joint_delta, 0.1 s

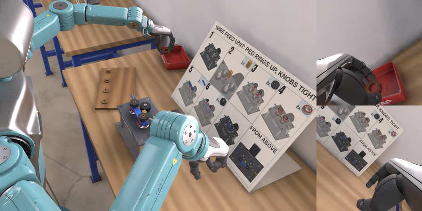R joints 112 74 -68 110 81 -83 32, 546 -368 191, 1 0 -100, 100 6 1, 18, tips 15 23 124, 15 70 125, 7 44 74. L joints 116 47 -104 70 69 -45 47, 759 356 86, 20 -4 -98, -97 -17 -19, 29, tips 16 -24 124, 24 -68 126, 6 -68 125. Torso joints 148. Base. Camera 263 -729 773, 30 70 -65, 93 -38 2

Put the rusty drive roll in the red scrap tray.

R500500500500500501500501t500500500i500500500m500500500 L461426524319568565386485t502480495i499509498m500510497 B500500500
